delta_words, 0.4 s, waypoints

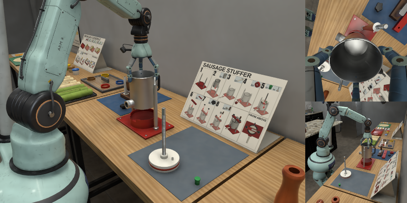R -53 323 1044, 0 100 0, 79 0 61, 113, tips 0 -67 147, 57 32 147, -54 31 147. Base. Camera 566, -1 40 92, 100 3 0

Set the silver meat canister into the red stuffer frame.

R down 19 tipaway 0 close 15t500532500i457473492m542477492
